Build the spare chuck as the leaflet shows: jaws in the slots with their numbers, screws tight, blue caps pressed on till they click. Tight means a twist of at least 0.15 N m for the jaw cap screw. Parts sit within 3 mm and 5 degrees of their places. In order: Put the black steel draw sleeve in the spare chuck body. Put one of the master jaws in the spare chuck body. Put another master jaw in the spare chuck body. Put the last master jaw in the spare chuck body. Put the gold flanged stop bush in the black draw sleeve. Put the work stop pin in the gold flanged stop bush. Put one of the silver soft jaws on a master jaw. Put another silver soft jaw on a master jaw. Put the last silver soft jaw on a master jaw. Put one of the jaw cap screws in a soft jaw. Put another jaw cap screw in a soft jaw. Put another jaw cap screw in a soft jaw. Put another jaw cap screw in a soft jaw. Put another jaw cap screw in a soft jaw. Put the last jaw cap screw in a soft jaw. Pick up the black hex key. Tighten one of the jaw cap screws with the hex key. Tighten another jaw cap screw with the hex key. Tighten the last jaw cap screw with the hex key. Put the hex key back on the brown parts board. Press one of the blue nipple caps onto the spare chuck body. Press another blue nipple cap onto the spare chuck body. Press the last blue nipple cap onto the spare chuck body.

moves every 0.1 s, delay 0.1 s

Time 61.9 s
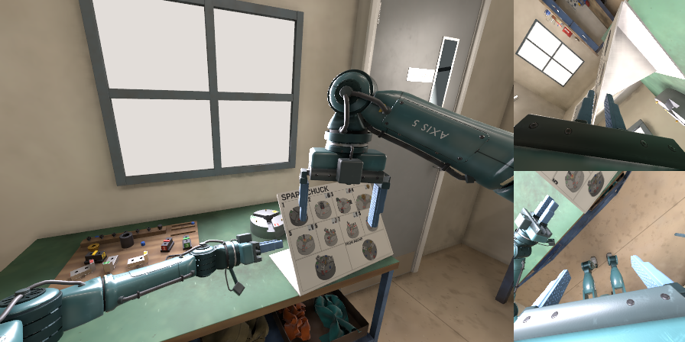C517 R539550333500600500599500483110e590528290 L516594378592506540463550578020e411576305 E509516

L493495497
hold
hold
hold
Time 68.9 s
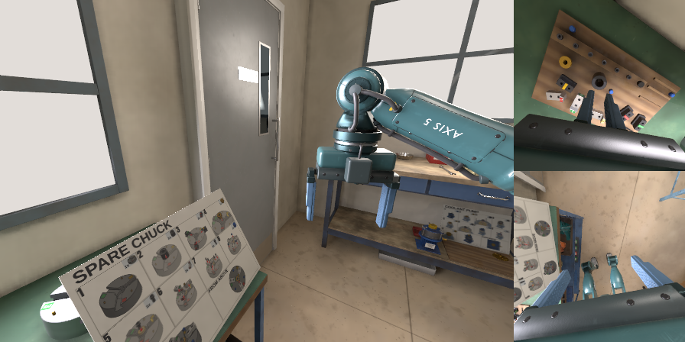C518 R548550330500600500597500474110e595527282 L301593255500600500533500594020e372547230 E515518

E627532
E642535
E647536
E640535
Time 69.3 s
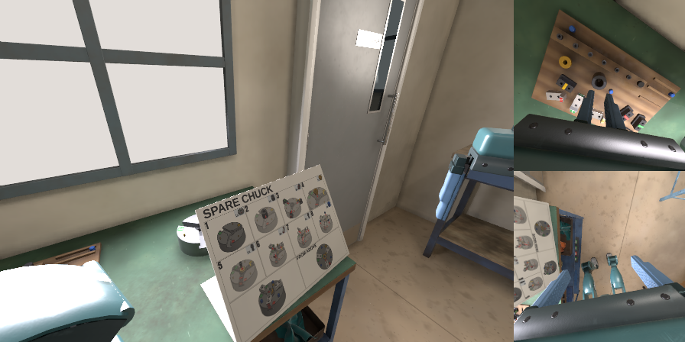C526 R595546290500600500569500427110e610524225 L346590356500600500578500563020e393544298 E546525

E623530
E595524
E561515
hold
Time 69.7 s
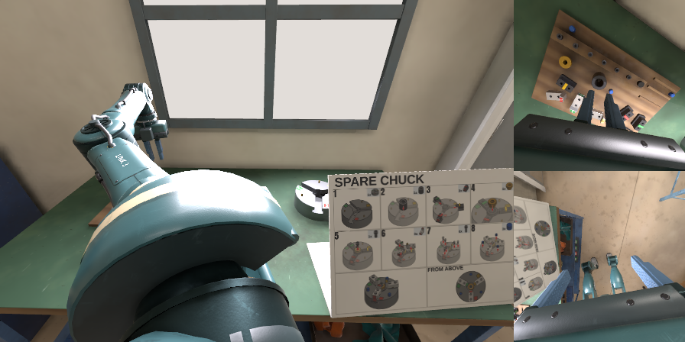C533 R615543236500600500524500403110e595521172 L431587417500600500599500516020e443541343 E576533

hold
hold
hold
hold
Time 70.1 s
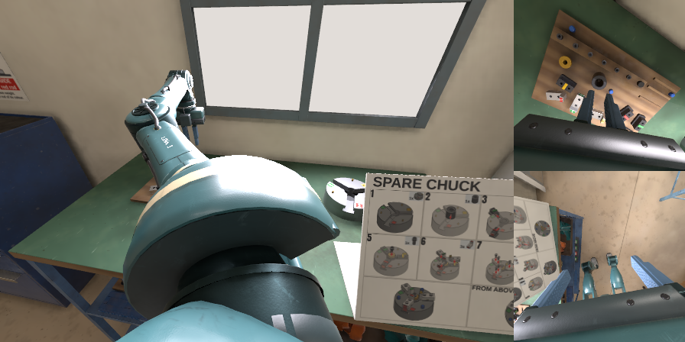C534 R615543228500600500517500401110e591521165 L444586422500600500600500509020e451541347 E580534

hold
L500505499500500500539
L500512498
L500526498500501500500
L501538497500502500500
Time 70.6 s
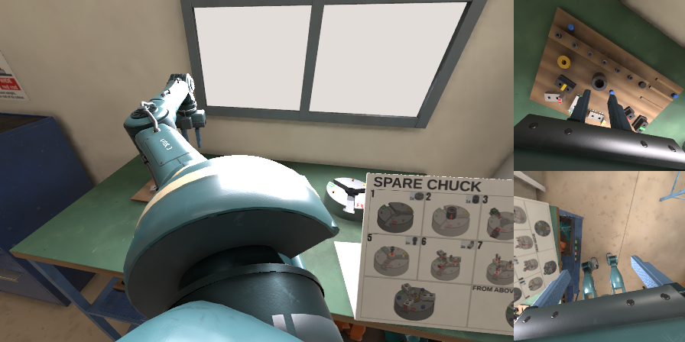C534 R615543228500600500517500401110e591521165 L444592421500600500600500508041e450544346 E580534

L501536497
L500527497
L500516499
L500508500
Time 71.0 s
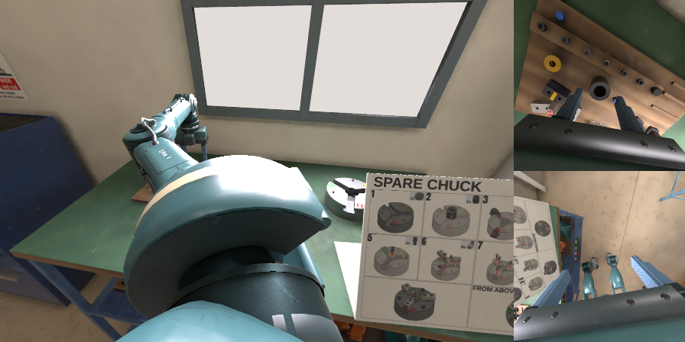C534 R615543228500600500517500401110e591521165 L444605420500600500600500507059e448550345 E580534

hold
hold
L500500500
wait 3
L500505500
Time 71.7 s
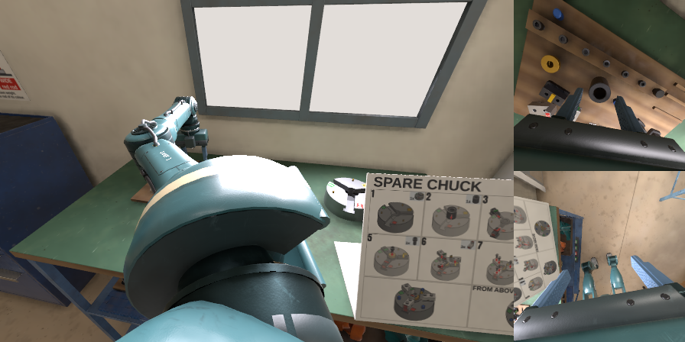C534 R615543228500600500517500401110e591521165 L444605420500600500600500507059e448550345 E580534

L501510500
L501512500
L500511500
L499507500500501500500
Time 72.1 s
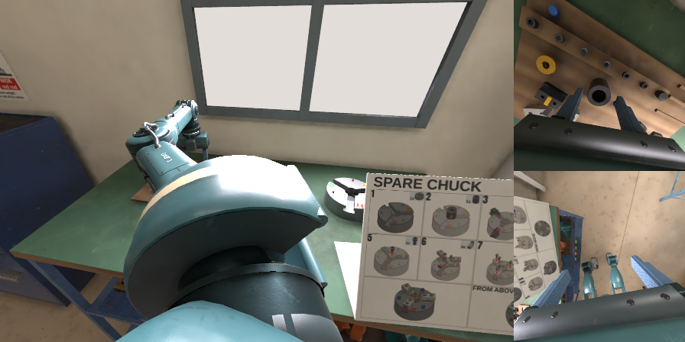C534 R615543228500600500517500401110e591521165 L445609420500600500600500507059e449553345 E580534

L500502500
hold
hold
hold
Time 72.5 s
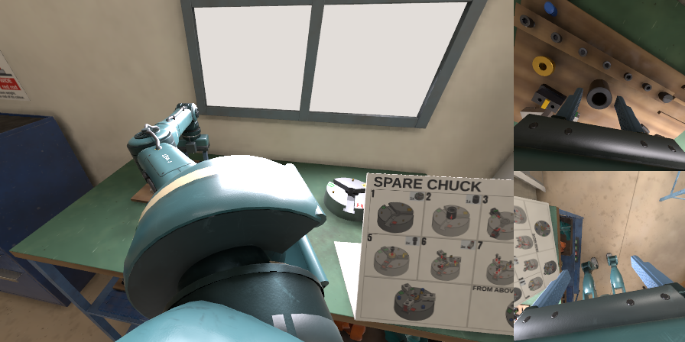C534 R615543228500600500517500401110e591521165 L444610420500600500600500506059e449553345 E580534

hold
hold
L499500500
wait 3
L500500500500500500475
hold
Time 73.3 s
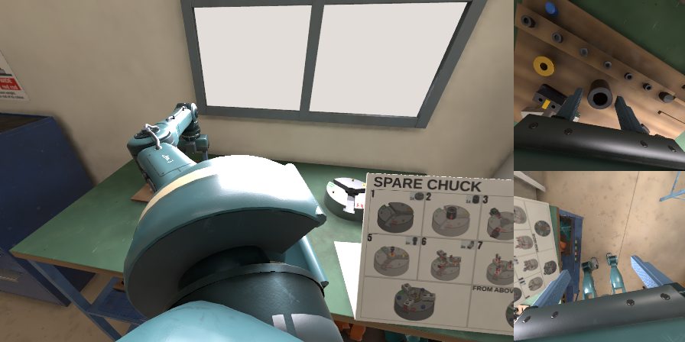C534 R615543228500600500517500401110e591521165 L444610420500600500600500506057e449553345 E580534

hold
hold
hold
hold
L500496500
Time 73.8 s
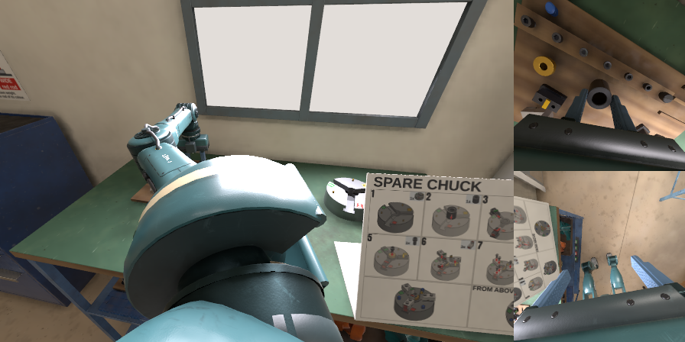C534 R615543228500600500517500401110e591521165 L444610420500600500600500506042e449553345 E580534

L500488500
L507476498500502500500
L519466494500506500500
L534469490500511500500
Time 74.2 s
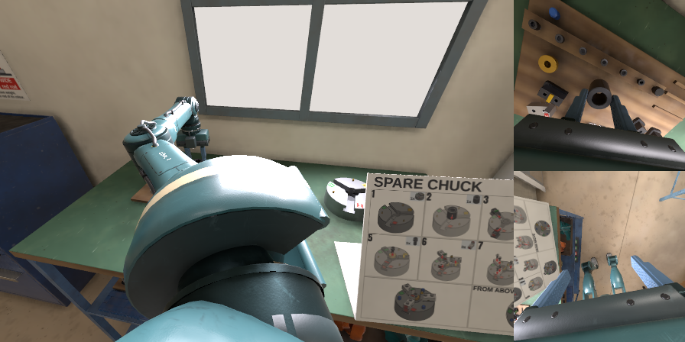C534 R615543228500600500517500401110e591521165 L448601419500600500600500502042e447549343 E580534

L549483486500516500500
L558495483500519499500
L560498482499520499500
L560497482499520499500
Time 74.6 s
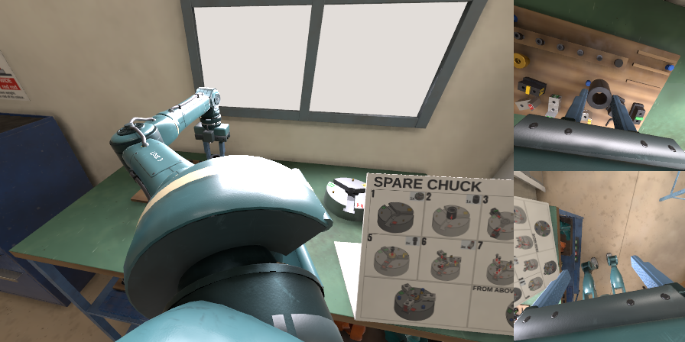C534 R615543228500600500517500401110e591521165 L471597412500600500597500475042e445549342 E580534

L560497483500520500500
L560498483500519500500
L560498483500519499500
L559497482500520499500
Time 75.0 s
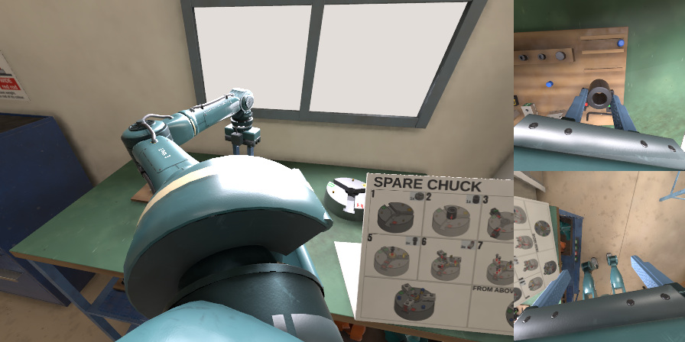C534 R615543228500600500517500401110e591521165 L497597405500600500585500448042e450548346 E580534

L559497482500520500500
L560497483500519500500e527499517
L559497483500519499500e531500518
L559497483500520499500
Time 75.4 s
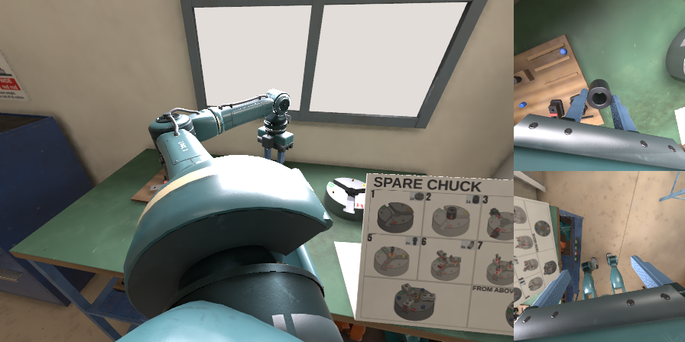C534 R615543228500600500517500401110e591521165 L523596397500600500566500425042e461547353 E580534

L559497483500520500500
L559497483500519500500
L559497483500519500500
L558497483500519500500
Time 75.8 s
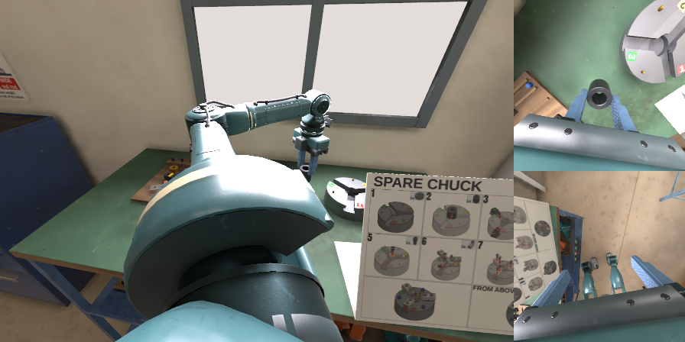C534 R615543228500600500517500401110e591521165 L550596389499600500541500409042e480544360 E580534

L559496483500519499500
L556497483500519499500
L551497485500517500500e545495499
L538500489501513500500e534494497
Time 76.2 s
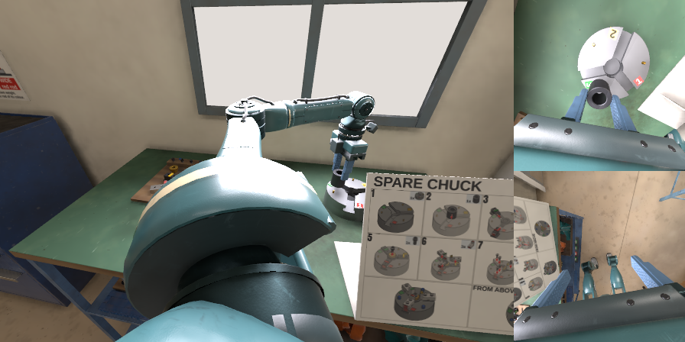C534 R615543228500600500517500401110e591521165 L574595381499600499513499401042e501543362 E580534

L522505494501507499500
L509507498500503499500
L502504499
hold
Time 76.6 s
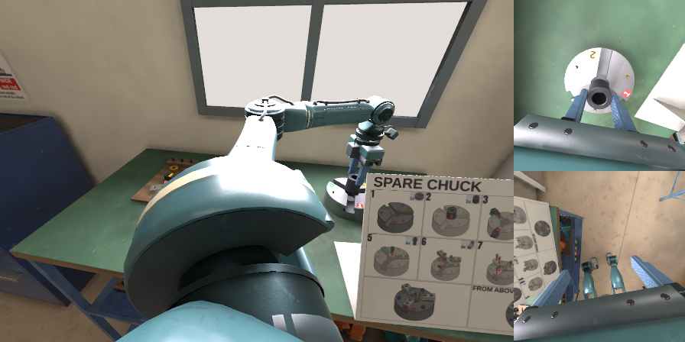C534 R615543228500600500517500401110e591521165 L580598380500600500506500400042e507542361 E580534

hold
hold
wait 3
L500501501
L501502501
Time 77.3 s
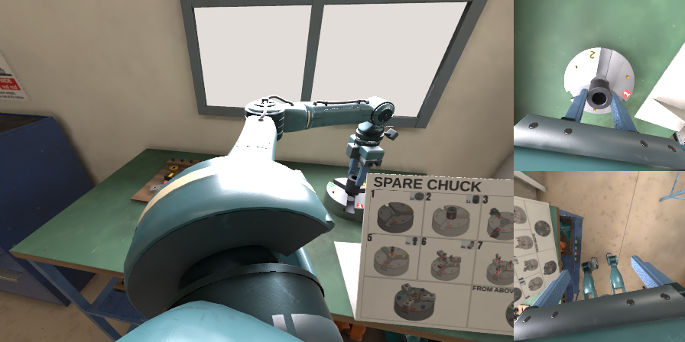C534 R615543228500600500517500401110e591521165 L580598380500600500506500400042e506542361 E580534

L501503500
L501505500
L500508500
L500510500
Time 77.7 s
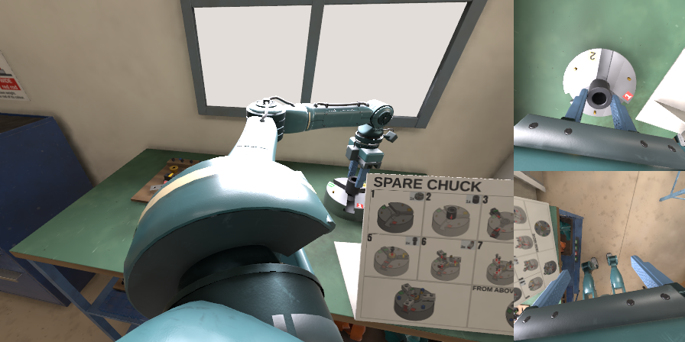C534 R615543228500600500517500401110e591521165 L581601380500600499506499400042e507543361 E580534

L499512500
L499512500
L499512500
L499511500
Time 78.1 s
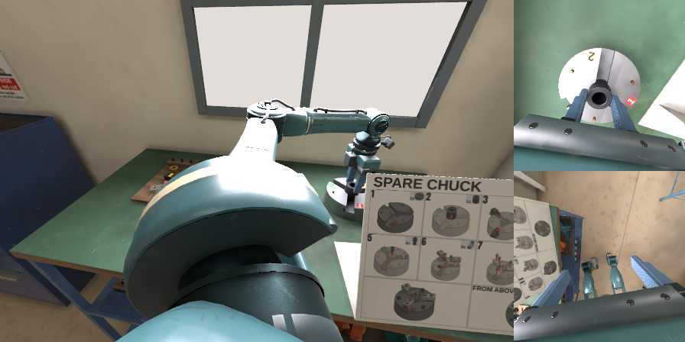C534 R615543228500600500517500401110e591521165 L580606380501600499506499400042e507544361 E580534

L499508500
L500504500
L500501500
hold
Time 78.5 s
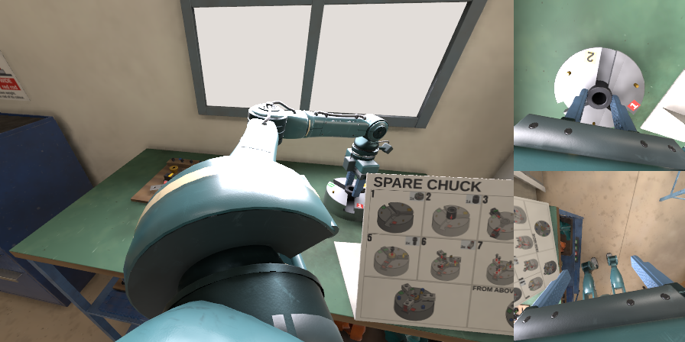C534 R615543228500600500517500401110e591521165 L580609380500600499506499400042e508545361 E580534

hold
L499500500500500500515
L499500500500500500508
hold
L500500500
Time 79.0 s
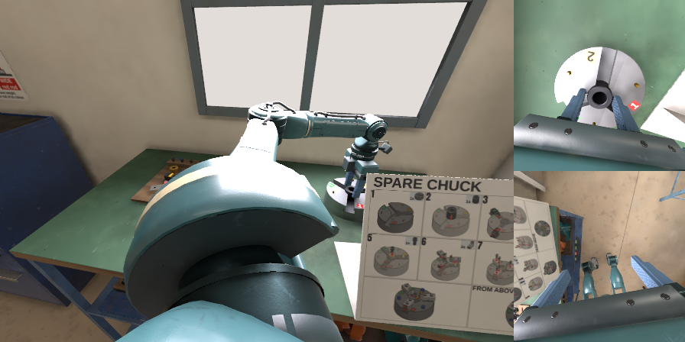C534 R615543228500600500517500401110e591521165 L580609380500600499506499400050e507545361 E580534

L500499500
L500492500
L496486501500502500500
L481485503500511500500
L464488505500522500500
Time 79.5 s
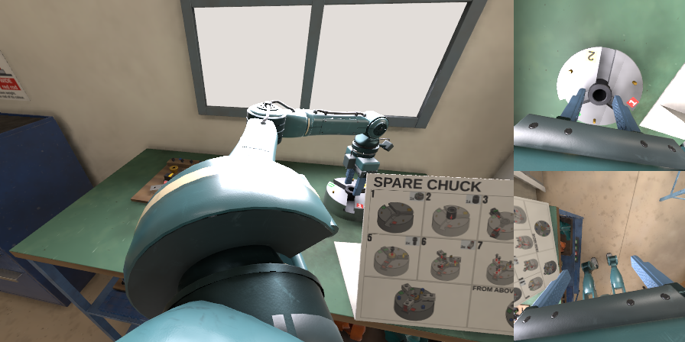C534 R615543228500600500517500401110e591521165 L579605380500600499503499400050e503544362 E580534

L451494508500529500500
L444500509501533500500
L442503509501535500500
L442502509500536500500e450502488
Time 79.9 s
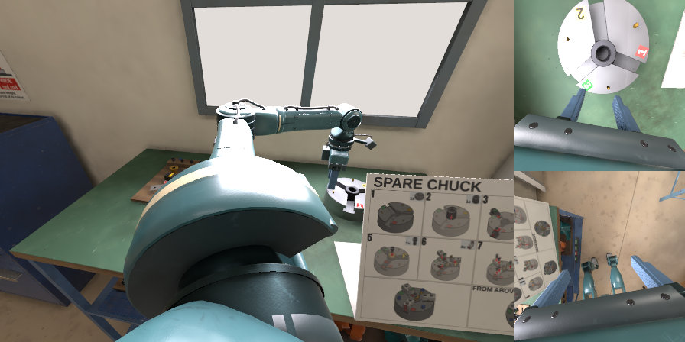C534 R615543228500600500517500401110e591521165 L557603384500600500459500409050e481544361 E580534

L442502509500536501500e453504485
L442502509500536501500e455505482
L441502509500536500500
L441502509500536500500
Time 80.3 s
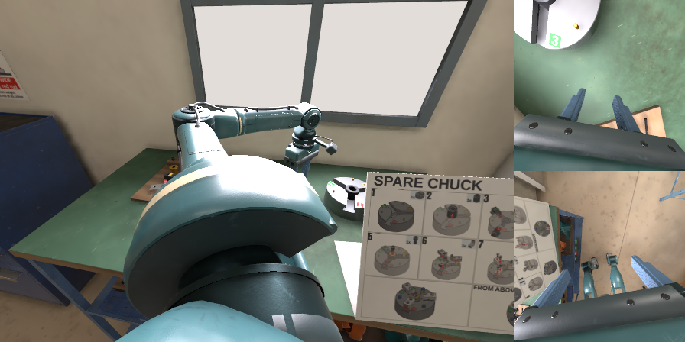C534 R615543228500600500517500401110e591521165 L531604388500600500417500444050e461545353 E580534

L441502509501536501500
L442502509501536501500e467503476
L442502509500536500500
L442502509500535500500
